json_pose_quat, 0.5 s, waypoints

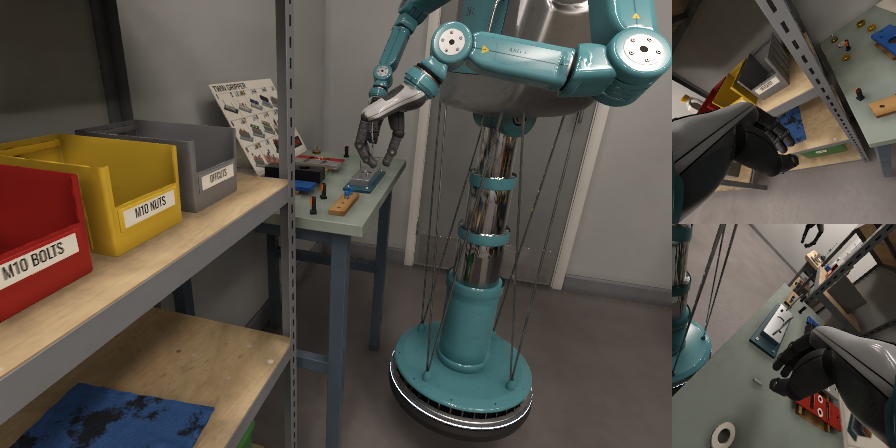R 239 -351 945, 0 0 -100, 59 81 0, 11, tips 15 34 124, 24 60 126, 6 60 125. L 446 288 1030, -1 -2 -100, -99 10 0, 12, tips 15 -34 124, 24 -60 125, 6 -60 125. Base. Camera 710 1018 1210, -23 -90 -37, -97 23 3
{"right": {"position": [0.239, -0.351, 0.945], "rotation": [0.001, 0.309, 0.951, -0.001], "gripper": 0.011, "thumb": [0.015, 0.034, 0.124], "index": [0.024, 0.060, 0.126], "middle": [0.006, 0.060, 0.125]}, "left": {"position": [0.446, 0.288, 1.030], "rotation": [0.008, 0.670, -0.742, 0.005], "gripper": 0.012, "thumb": [0.015, -0.034, 0.124], "index": [0.024, -0.060, 0.125], "middle": [0.006, -0.060, 0.125]}, "base": [0.000, 0.000, 0.000]}

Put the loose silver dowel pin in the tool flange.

{"right": {"position": [0.238, -0.352, 0.945], "rotation": [0.002, 0.309, 0.951, -0.001], "gripper": 0.012}, "left": {"position": [0.446, 0.287, 1.031], "rotation": [0.007, 0.670, -0.742, 0.004], "thumb": [0.015, -0.033, 0.124], "middle": [0.006, -0.061, 0.126]}, "base": [0.002, 0.004, 0.032]}
